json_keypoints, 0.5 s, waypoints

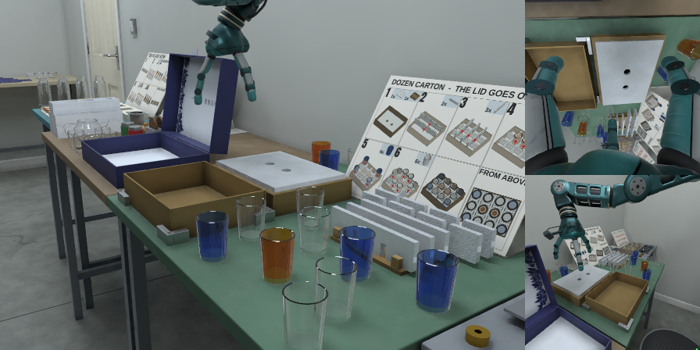R 465 403 222, 10 -7 -99, 94 -33 11, 148, tips 0 -84 153, 73 42 153, -73 42 153. Base. Camera 118 -698 363, 34 90 -28, 93 -36 0
{"arm": {"points": [454.0, 411.9, 341.2, 386.8, 430.7, 212.4, 544.1, 375.3, 231.7], "thumb": [0.0, -84.1, 152.5], "index": [72.7, 42.0, 152.6], "middle": [-72.7, 42.0, 152.6]}, "base": [0.0, 0.0, 0.000]}

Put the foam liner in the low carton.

{"arm": {"points": [500.2, 382.9, 321.7, 467.2, 428.9, 186.6, 562.3, 295.3, 222.1]}}
